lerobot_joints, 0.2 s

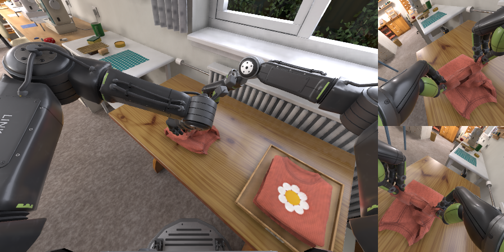R joints 91 35 -95 79 112 -51 -12, 554 -77 105, -18 14 -97, 60 80 1, 0, tips 15 39 124, 22 51 126, 5 49 126, -13 47 122, -28 49 110. L joints 103 10 -106 111 66 -97 149, 449 6 104, 16 -16 -97, -72 -69 -1, 0, tips 16 -39 125, 21 -54 127, 5 -50 126, -13 -47 122, -28 -49 109. Torso joints 288. Base. Head 0 49. Camera 101 -1 514, 66 0 -75, 0 -100 0
{"right_j1.pos": 91.4, "right_j2.pos": 35.2, "right_j3.pos": -94.8, "right_j4.pos": 79.4, "right_j5.pos": 112.1, "right_j6.pos": -51.4, "right_j7.pos": -12.3, "right_grip.pos": 0, "right_thumb_x.pos": 14.9, "right_thumb_y.pos": 38.8, "right_thumb_z.pos": 123.8, "right_index_x.pos": 22.3, "right_index_y.pos": 51.3, "right_index_z.pos": 126.0, "right_middle_x.pos": 4.6, "right_middle_y.pos": 49.1, "right_middle_z.pos": 126.4, "right_ring_x.pos": -12.7, "right_ring_y.pos": 47.1, "right_ring_z.pos": 121.8, "right_little_x.pos": -27.9, "right_little_y.pos": 49.4, "right_little_z.pos": 109.6, "left_j1.pos": 103.3, "left_j2.pos": 10.3, "left_j3.pos": -105.5, "left_j4.pos": 110.9, "left_j5.pos": 66.5, "left_j6.pos": -97.3, "left_j7.pos": 148.7, "left_grip.pos": 0, "left_thumb_x.pos": 16.2, "left_thumb_y.pos": -38.6, "left_thumb_z.pos": 124.6, "left_index_x.pos": 21.0, "left_index_y.pos": -53.6, "left_index_z.pos": 126.6, "left_middle_x.pos": 4.7, "left_middle_y.pos": -50.3, "left_middle_z.pos": 125.8, "left_ring_x.pos": -12.8, "left_ring_y.pos": -47.3, "left_ring_z.pos": 121.9, "left_little_x.pos": -27.9, "left_little_y.pos": -48.8, "left_little_z.pos": 109.2, "t1.pos": 288.0, "forward.pos": 0.0, "left.pos": 0.0, "turn_left.pos": 0.0, "pan.pos": -0.1, "tilt.pos": 48.8}

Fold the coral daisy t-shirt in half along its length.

{"right_j1.pos": 89.9, "right_j2.pos": 36.9, "right_j3.pos": -94.8, "right_j4.pos": 81.1, "right_j5.pos": 111.6, "right_j6.pos": -50.5, "right_j7.pos": -13.3, "right_grip.pos": 0, "right_thumb_x.pos": 20.6, "right_thumb_y.pos": 77.8, "right_thumb_z.pos": 101.4, "right_index_x.pos": 17.7, "right_index_y.pos": 24.2, "right_index_z.pos": 112.0, "right_middle_x.pos": 5.2, "right_middle_y.pos": 35.1, "right_middle_z.pos": 118.5, "right_ring_x.pos": -12.7, "right_ring_y.pos": 47.1, "right_ring_z.pos": 121.8, "right_little_x.pos": -27.8, "right_little_y.pos": 49.4, "right_little_z.pos": 109.6, "left_j1.pos": 101.6, "left_j2.pos": 8.1, "left_j3.pos": -106.1, "left_j4.pos": 110.6, "left_j5.pos": 65.8, "left_j6.pos": -98.1, "left_j7.pos": 151.3, "left_grip.pos": 0, "left_thumb_x.pos": 17.3, "left_thumb_y.pos": -60.4, "left_thumb_z.pos": 115.7, "left_index_x.pos": 19.6, "left_index_y.pos": -36.7, "left_index_z.pos": 119.9, "left_middle_x.pos": 5.0, "left_middle_y.pos": -43.6, "left_middle_z.pos": 122.2, "left_ring_x.pos": -12.8, "left_ring_y.pos": -47.5, "left_ring_z.pos": 121.8, "left_little_x.pos": -27.8, "left_little_y.pos": -49.6, "left_little_z.pos": 109.2, "t1.pos": 288.0, "forward.pos": 0.0, "left.pos": 0.0, "turn_left.pos": 0.0, "pan.pos": -0.1, "tilt.pos": 48.7}
